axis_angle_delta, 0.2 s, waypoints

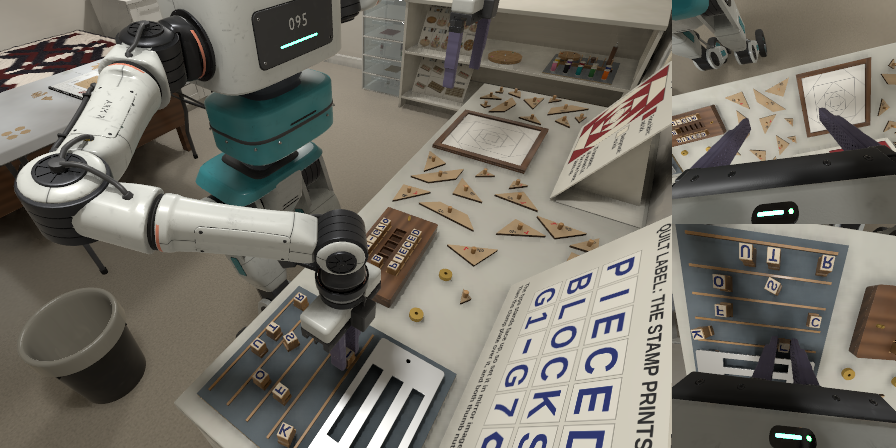R 484 -300 810, 0 0 -100, -5 100 0, 24. L 339 340 1037, 0 0 -100, 0 100 0, 128. Base. Camera 691 -540 1387, -49 56 -67, 77 63 -4

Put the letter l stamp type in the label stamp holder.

right position: 0.0 0.0 0.0; gripper: 1.0
